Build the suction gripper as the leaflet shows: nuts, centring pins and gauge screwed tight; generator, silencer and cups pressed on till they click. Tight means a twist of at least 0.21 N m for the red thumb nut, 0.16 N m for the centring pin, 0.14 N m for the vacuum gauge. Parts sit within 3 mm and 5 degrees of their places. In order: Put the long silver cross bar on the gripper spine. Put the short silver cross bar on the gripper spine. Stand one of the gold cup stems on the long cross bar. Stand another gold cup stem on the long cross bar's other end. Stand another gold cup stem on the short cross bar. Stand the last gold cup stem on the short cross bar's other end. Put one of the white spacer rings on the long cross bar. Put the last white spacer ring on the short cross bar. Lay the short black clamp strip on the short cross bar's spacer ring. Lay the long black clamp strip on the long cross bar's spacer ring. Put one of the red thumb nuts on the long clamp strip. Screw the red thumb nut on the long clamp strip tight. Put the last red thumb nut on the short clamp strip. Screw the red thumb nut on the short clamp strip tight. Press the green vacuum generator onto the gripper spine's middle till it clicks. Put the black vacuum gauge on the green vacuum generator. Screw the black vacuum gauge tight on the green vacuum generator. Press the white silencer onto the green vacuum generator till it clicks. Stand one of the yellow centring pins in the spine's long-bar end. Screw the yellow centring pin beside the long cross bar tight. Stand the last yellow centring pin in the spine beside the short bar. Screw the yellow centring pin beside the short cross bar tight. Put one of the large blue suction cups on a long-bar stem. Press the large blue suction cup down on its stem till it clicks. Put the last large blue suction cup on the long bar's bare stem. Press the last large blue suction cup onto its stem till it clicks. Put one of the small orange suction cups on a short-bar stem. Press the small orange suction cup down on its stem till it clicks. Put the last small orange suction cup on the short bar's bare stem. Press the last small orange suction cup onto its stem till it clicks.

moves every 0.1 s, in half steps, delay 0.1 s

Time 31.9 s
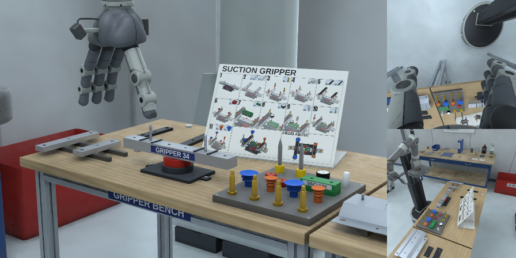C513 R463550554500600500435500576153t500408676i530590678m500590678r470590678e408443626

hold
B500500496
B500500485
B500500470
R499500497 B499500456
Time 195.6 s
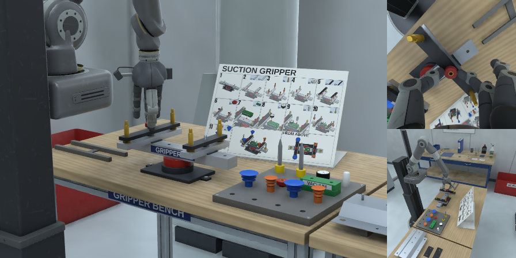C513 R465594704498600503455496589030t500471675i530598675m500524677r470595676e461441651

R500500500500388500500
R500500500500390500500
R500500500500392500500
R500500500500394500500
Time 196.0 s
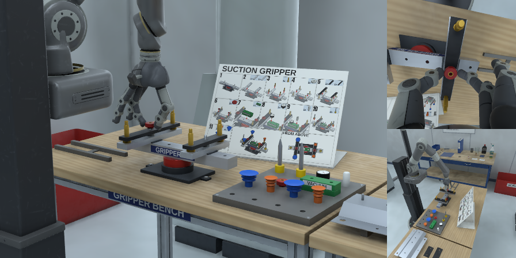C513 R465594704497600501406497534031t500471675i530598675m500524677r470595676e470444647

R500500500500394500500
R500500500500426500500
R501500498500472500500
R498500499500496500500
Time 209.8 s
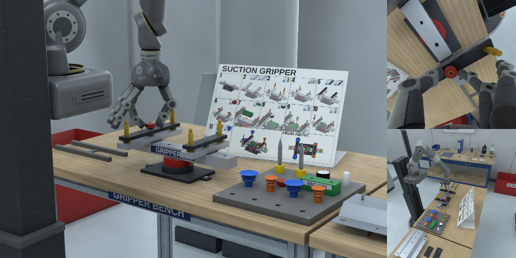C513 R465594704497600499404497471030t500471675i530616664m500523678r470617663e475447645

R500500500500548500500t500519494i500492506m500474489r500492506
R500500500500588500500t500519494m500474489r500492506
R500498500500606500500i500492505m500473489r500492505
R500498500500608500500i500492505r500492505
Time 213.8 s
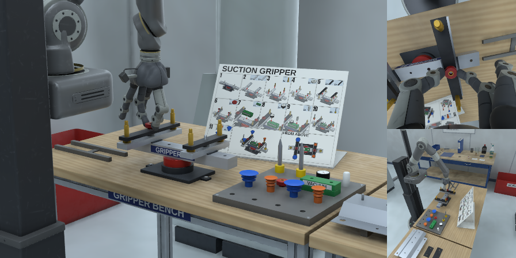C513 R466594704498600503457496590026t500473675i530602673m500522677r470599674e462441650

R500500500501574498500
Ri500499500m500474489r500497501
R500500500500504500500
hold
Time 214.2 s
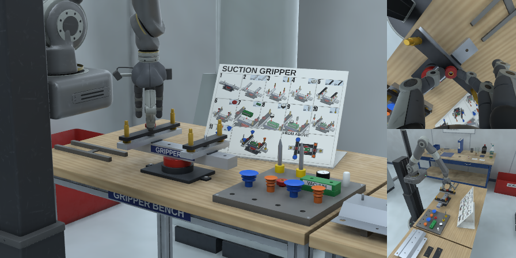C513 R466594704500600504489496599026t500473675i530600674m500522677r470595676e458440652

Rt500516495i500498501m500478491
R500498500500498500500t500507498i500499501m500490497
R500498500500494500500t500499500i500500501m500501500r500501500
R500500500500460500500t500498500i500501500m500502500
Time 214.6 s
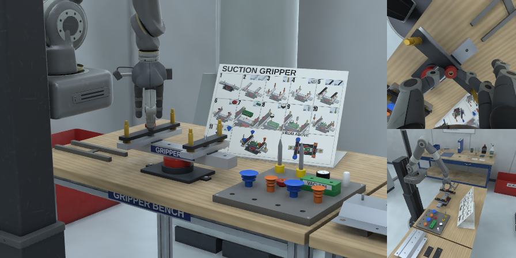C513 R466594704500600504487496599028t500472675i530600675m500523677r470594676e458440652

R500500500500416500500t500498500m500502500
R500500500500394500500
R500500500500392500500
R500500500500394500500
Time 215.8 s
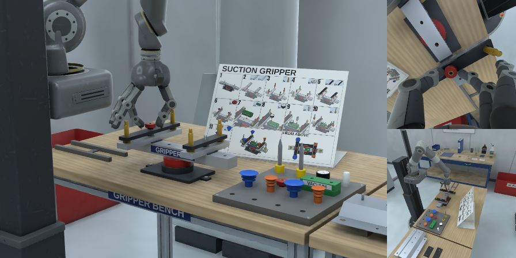C513 R465594704497600499405496470033t500471676i530607670m500526677r470603672e476447644

R500500500500502500500i500518487r500521485
Rt500505499i500515489m500493499r500518488
R498500499500502500500t500511497i500506496m500483495r500509494
R498500499500512500500t500518494m500474490r500493505
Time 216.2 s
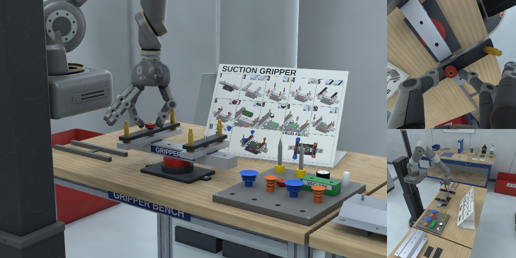C513 R465594704497600499404496472027t500472675i530619662m500522677r470619662e476447644

R500500500500550500500t500515495i500492506m500480492r500492506
R500500500500588500500t500517495i500492506m500479492r500492506
R500500500500606500500t500518494i500493505m500476491r500492505
R500500500500608500500t500519494i500493505m500475490r500492505
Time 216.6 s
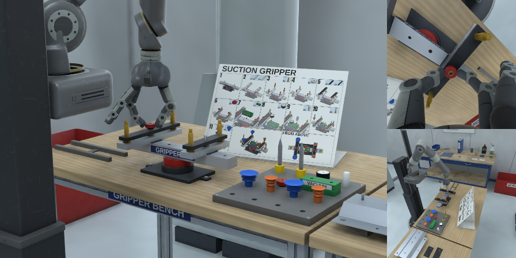C513 R466594704497600501404496528026t500473675i530612668m500522677r470610668e471444646

R500500500500606500500r500492505
R500500500500606500500r500492505
R499500502500610500500i500499500r500492504
R499500502500608500500
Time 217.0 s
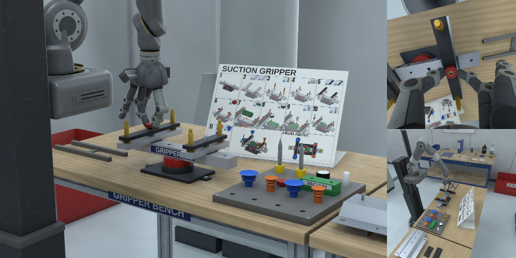C513 R466594704498600503458496591025t500474675i530606671m500522677r470600674e461441650

R499498502500572500500
R499500502500526500500i500496502r500497501
Ri500493504
hold
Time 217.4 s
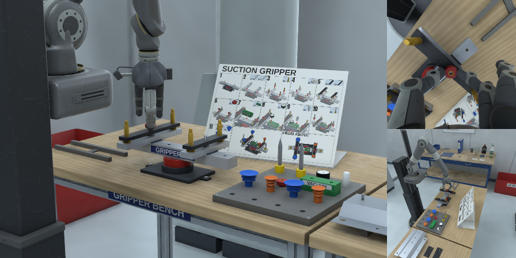C513 R466594704500600504489496599025t500474675i530604672m500522677r470596676e457440652

Rt500515495m500479492
Rt500506498i500501499m500491497
R500500500500494500500t500499500i500504498m500501500r500501500
R499500502500458500500t500498500m500502500
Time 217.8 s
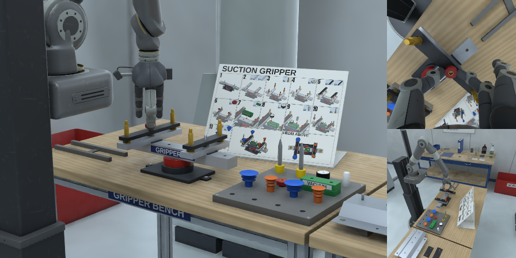C513 R466594704500600504487496599027t500472676i530602673m500523677r470595676e458440652

R498500499500416500500t500498500m500502500
R500500500500396500500
R502500501500392500500
R500500500500392500500
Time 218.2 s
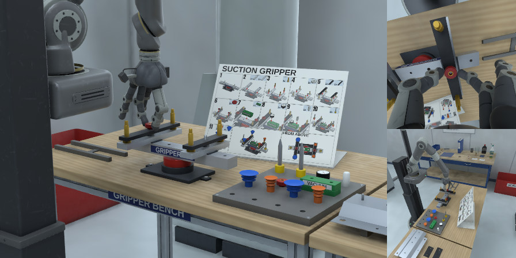C513 R465594704497600502424497565031t500470676i530604672m500525677r470596676e466442648

R500500500500392500500
R500500500500392500500
R501500498500394500500
R501500498500418500500
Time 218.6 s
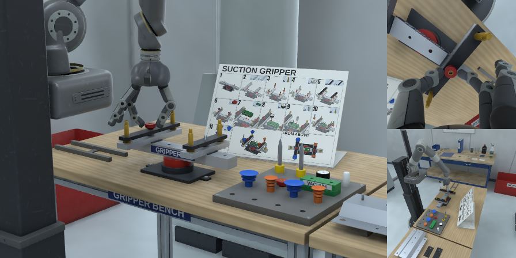C513 R465594704497600500401497486031t500470676i530604672m500525677r470596676e474446645

R500500500500462500500i500501499m500501500r500501499
Ri500510493m500502501r500514492
hold
Ri500513491m500502501r500518489
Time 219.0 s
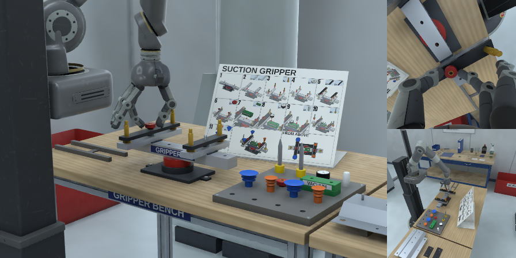C513 R465594704497600499405497470033t500470676i530611668m500526678r470606670e476447645

Ri500514489m500499500r500519486
R500500500500502500500t500505499i500508494m500492498r500512491
Rt500503500i500506494m500497500r500509493
R500500500500502500500t500505499i500501499m500494498r500503498
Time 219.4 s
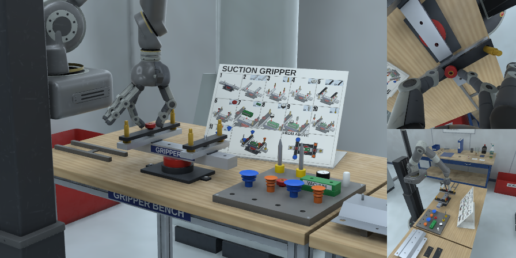C513 R465594704497600499404497471028t500472676i530623658m500523677r470622659e476447645

R500500500500528500500t500511497i500497502m500484495r500495504
R498500499500572500500t500517494i500495504m500474489r500493506
R500500500500600500500t500518493i500493505m500474489r500493506
R500498500500606500500t500519493i500494504m500473489r500492506
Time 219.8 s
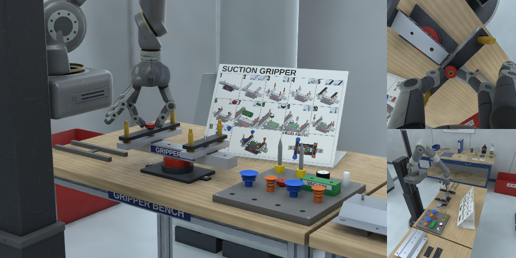C513 R465594704497600501402497518025t500473675i530613666m500521677r470618663e471445646

R500498500500608500500i500496503m500474490r500492506
R500500500500606500500m500474489r500492506
R500500500500608500500t500518494i500502499r500492505
R500498500500610500500t500517494i500501499m500475490
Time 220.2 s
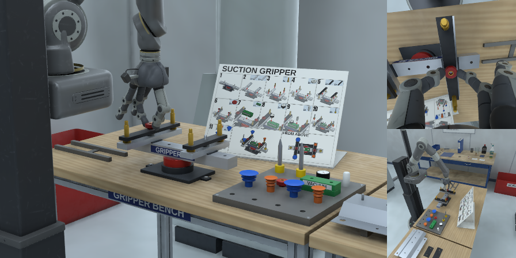C513 R466594704498600503448497585025t500474675i530609670m500521677r470609669e462441650

R500498500500592500500m500476490r500497502
R500498500500548500500t500516495r500496502
R500500500500512500500i500497502m500477491r500496502
Ri500495503r500497501
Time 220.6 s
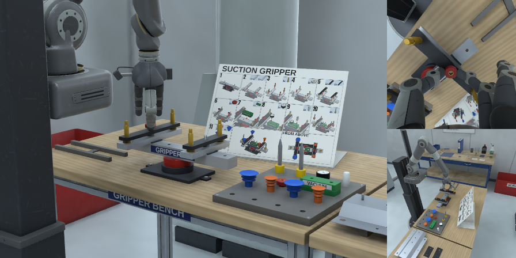C513 R466594704499600504489496599025t500473675i530608670m500521677r470603673e457440652

Rm500478491r500497501
Rt500510497i500499500m500486495r500499501
Rt500502499i500503498m500497499r500501500
R500500500500480500500t500499500m500501500
R498500499500436500500t500497500m500502500
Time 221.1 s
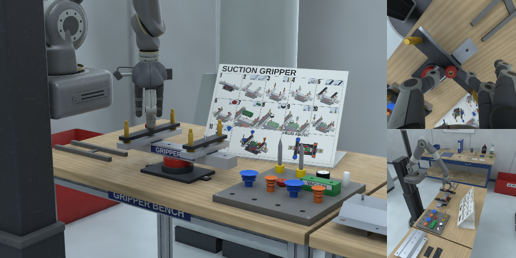C513 R466594704499600503486497599027t500473675i530605671m500522677r470602673e458440652

R498500499500404500500m500502500
R500500500500394500500e549514477
R500500500500392500500
R500500500500392500500
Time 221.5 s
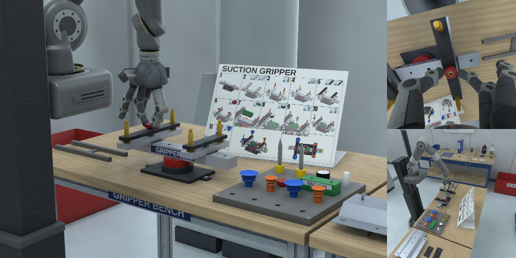C513 R465594704498600502424497565032t500470676i530607671m500525677r470603673e468443647

R500498500500394500500
R500500500500394500500
R501500498500400500500
R501500498500440500500
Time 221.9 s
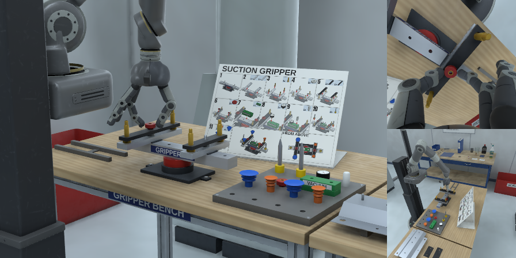C513 R465594704497600500401497487032t500470676i530607671m500525677r470603673e476447644

R500500500500482500500t500501500i500505497m500502500r500506496
Ri500508495r500509494
Ri500511492m500502500r500513491
Rt500503500i500513489m500497500r500518486
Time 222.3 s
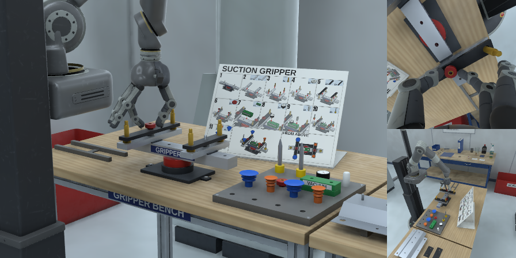C513 R465594704497600499405497470033t500470676i530613667m500526677r470609669e476447644

Rt500502500m500497500r500514489
Rt500507498i500505496m500488497r500504497
R500500500500502500500t500514496i500499500m500480493r500493506
R500500500500510500500t500518493i500495504m500475489r500492506
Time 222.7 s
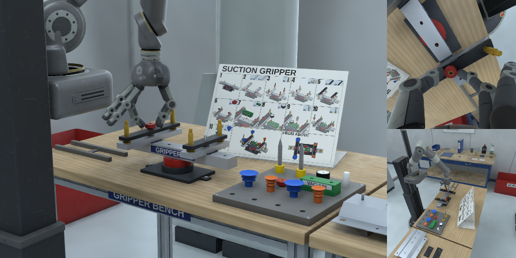C513 R465594704497600499404497471027t500472675i530620661m500523677r470622659e476447644

R500500500500546500500t500517494i500492506m500476490r500492506
R500500500500586500500t500519493i500492506m500474489r500492506
R499500502500602500500t500518494i500492505r500492505
R499500502500606500500i500492505r500492505
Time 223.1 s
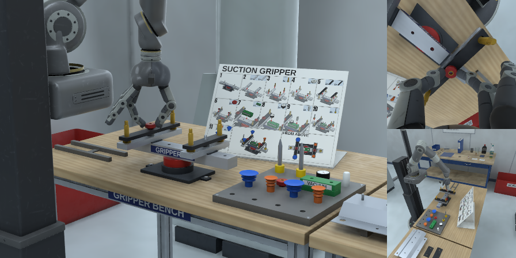C513 R466594704497600501401497516025t500474675i530612667m500522677r470612667e471445646

R500500500500608500500i500492505r500492505
R500500500500606500500i500492505r500492505
R499500502500608500500
R499500502500610500500
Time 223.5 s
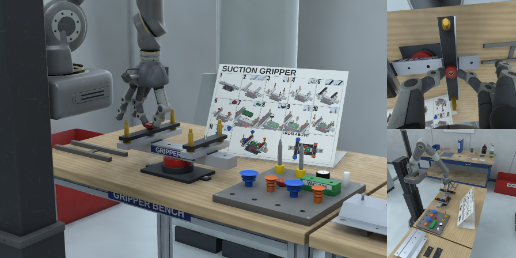C513 R466594704498600503446497584025t500474675i530602673m500522677r470602673e462441650

R500500500500578500500
R500500500500530500500
hold
hold
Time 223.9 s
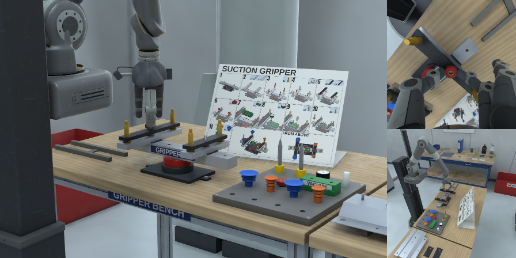C513 R466594704500600503489497599025t500474675i530600674m500522677r470599675e458440652

Rt500512496m500483494
R499500502500490500500t500503499m500496499
R500500500500450500500t500499500m500501500
R500500500500410500500t500498500m500502500
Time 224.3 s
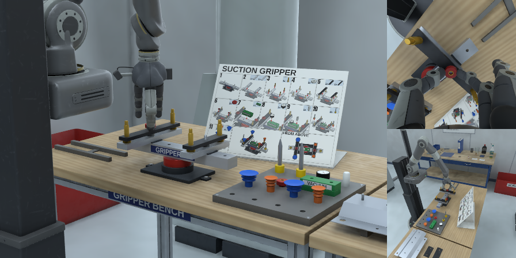C513 R466594704499600503480497598027t500473675i530600674m500522677r470599675e460441651

R500500500500394500500
R500500500500392500500
R500500500500392500500
R500500500500392500500
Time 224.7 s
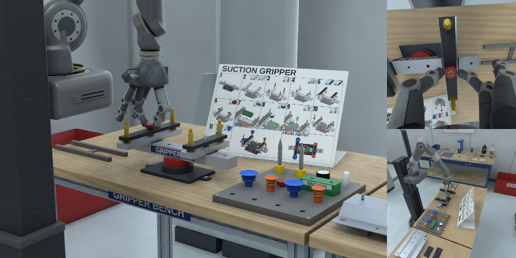C513 R465594704497600502415497553030t500471675i530600674m500524677r470599675e469444647

R498500499500394500500
R498500499500396500500
R500500500500428500500
R500500500500470500500
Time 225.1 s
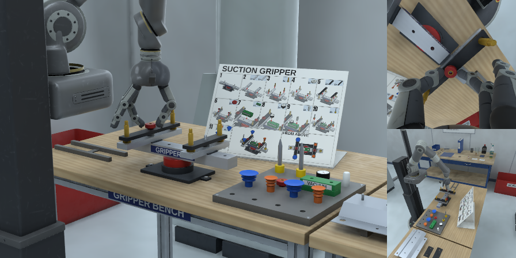C513 R465594704497600499403497476031t500471675i530600675m500524677r470599675e476447644

hold
hold
Rt500499500i500511493m500501501r500512493
R500500500500502500500t500502500i500524483m500498500r500525482
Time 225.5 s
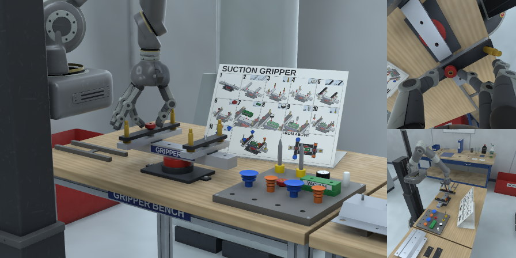C513 R465594704497600499405497470031t500470675i530605672m500525677r470605672e476447644

R500500500500504500500t500508498i500518487m500489497r500519487
R500500500500510500500t500515495i500504497m500479492r500505496
R500500500500546500500t500518494i500494505m500474489r500492505
R500500500500586500500i500492506r500492506
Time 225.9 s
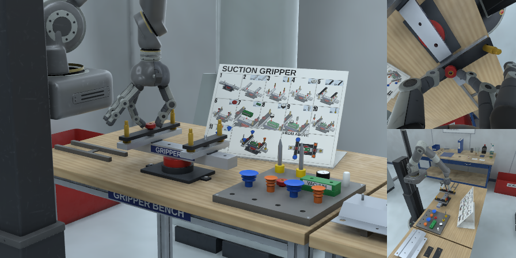C513 R465594704497600499401497486025t500473675i530616664m500521677r470615664e474446645

R500500500500604500500t500518494i500492505m500474490r500492505
R500500500500606500500i500493504r500492505
R500500500500606500500i500492505r500492505
R500500500500606500500i500492505r500492505
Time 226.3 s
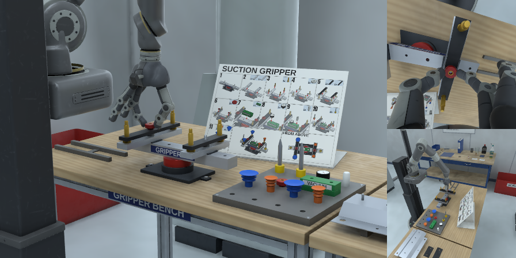C513 R466594704498600502422497563025t500474675i530607670m500521677r470606671e466443648

R500500500500610500500i500492505r500492505
R500502500500610500500
R500500500500578500500
R500500500500530500500
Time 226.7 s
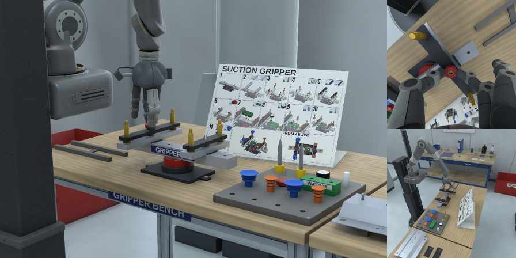C513 R466594704500600503487497599025t500474675i530599675m500521677r470598675e458440652

hold
Rt500517495m500476490
Rt500515495m500478491
Rt500507498m500490497
R500502500500496500500t500499500m500500501
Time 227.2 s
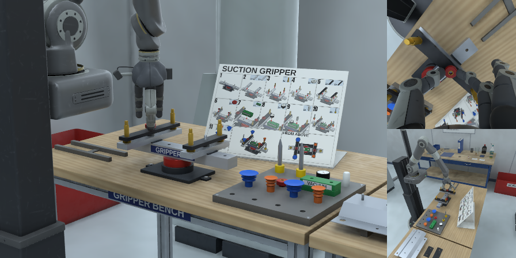C513 R466594704500600503489497599025t500473675i530599675m500521677r470598676e458440652

R500502500500464500500t500498500m500502500
R498500499500420500500t500498500m500502500
R500500500500396500500
R502500501500392500500e551516478
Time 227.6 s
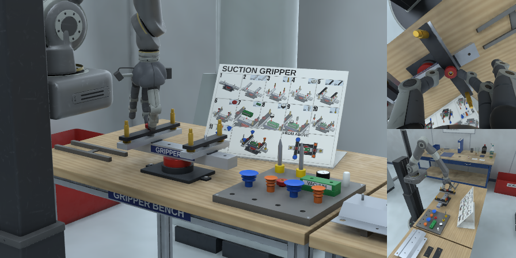C513 R465594704498600503441497580030t500471675i530599675m500524678r470598676e463442649

R500500500500392500500
R500500500500392500500
R500500500500394500500t500500499
R500500500500394500500
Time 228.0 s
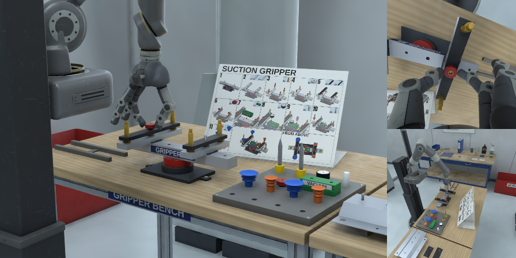C513 R465594704497600501402497519031t500471675i530599675m500524678r470598676e473446645

R501500498500414500500
R500500500500458500500
R498500499500490500500t500501500i500502499m500501499r500502499
Rm500501500
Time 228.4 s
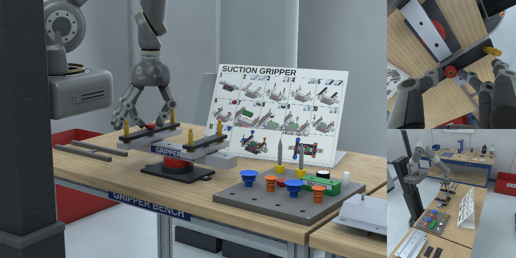C513 R465594704497600499405497470031t500471674i530599675m500524678r470598676e477448644

R500500500m500501500
Rt500499501i500525482m500500501r500526482
R500500500500502500500t500504500i500521486m500491498r500522485
Rt500511497i500510493m500480493r500511492
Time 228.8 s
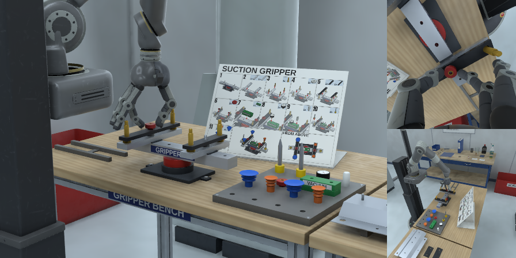C513 R465594704497600499405497470032t500470675i530611668m500525678r470611668e476447644

R500500500500502500500t500518494i500495503m500473488
R500500500500522500500i500492506m500475489r500494504
R502500501500564500500t500518494i500492505m500475490r500497502
R500500500500594500500i500492505
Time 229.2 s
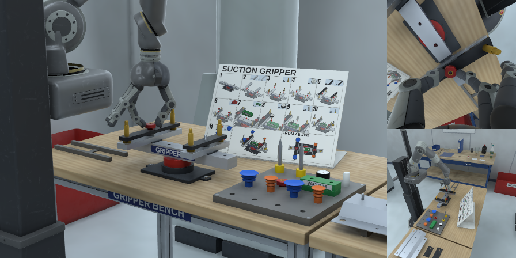C513 R465594704497600499401497485024t500473675i530612667m500521676r470609670e474446645

R500500500500606500500i500492505r500501499
R500502500500608500500i500492505
R500502500500606500500i500492505r500502498
R500500500500608500500
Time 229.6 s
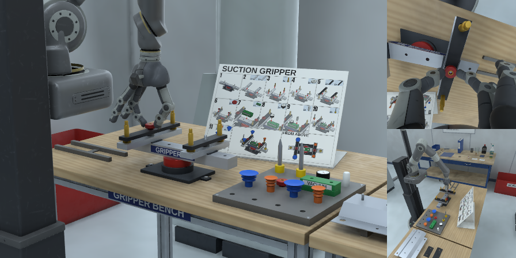C513 R465594704498600502421497561024t500473675i530603673m500521677r470604673e466443648

R500500500500610500500
R500502500500600500500
R500500500500558500500
R500500500500518500500
